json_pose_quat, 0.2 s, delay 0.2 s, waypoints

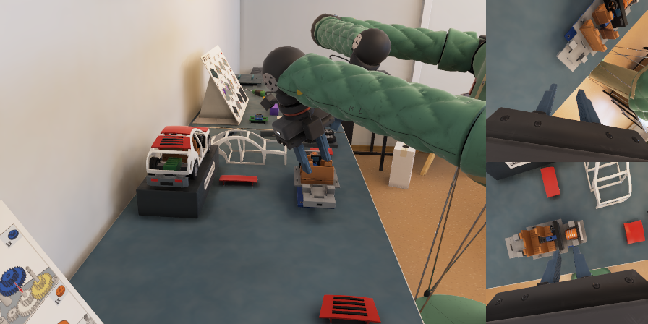R 516 250 1024, 33 8 -94, 22 -98 0, 24. L 523 515 1018, -28 -29 -92, -65 -64 40, 39. Camera 418 1312 1336, 29 -88 -38, -95 -32 1
{"right": {"position": [0.516, 0.250, 1.024], "rotation": [0.021, -0.979, -0.108, -0.173], "gripper": 0.024}, "left": {"position": [0.523, 0.515, 1.018], "rotation": [0.190, 0.903, -0.379, -0.076], "gripper": 0.039}}

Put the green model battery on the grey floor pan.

{"right": {"position": [0.570, 0.215, 1.034], "rotation": [0.019, -0.979, -0.109, -0.172], "gripper": 0.030}, "left": {"position": [0.494, 0.600, 1.008], "rotation": [0.207, 0.946, -0.246, -0.049], "gripper": 0.045}}
